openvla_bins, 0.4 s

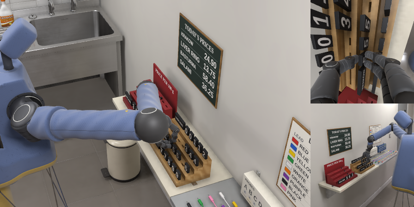R 73 185 2086, 38 65 66, -84 54 -4, 13, tips 0 -19 177, 15 17 179, -15 16 179. Base. Camera 1449, 1 -82 -58

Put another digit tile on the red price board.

128 124 125 128 128 128 0 128 138 124 128 121 124 128 120 125 128 128 128
